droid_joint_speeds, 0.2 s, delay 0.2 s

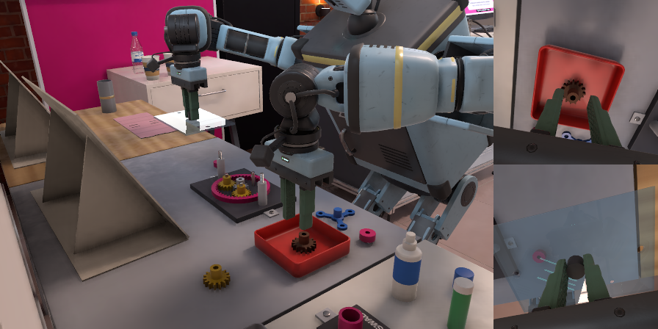R joints 143 50 -96 109 106 -96 57, 481 -242 128, 0 0 -100, 2 -100 0, 21. L joints 141 46 -106 99 103 -86 53, 531 252 69, 0 0 -100, 3 -100 0, 32. Torso joints 334. Base. Camera 912 724 413, -48 -79 -38, -84 54 -4

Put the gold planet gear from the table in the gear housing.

[-0.02, 0.00, -0.01, 0.00, -0.01, 0.02, 0.00, 0.91, -0.19, -0.57, -0.01, -1.17, 0.04, -0.02, -0.59, 0.71, 0.010, 0.000, 0.000, 0.00]
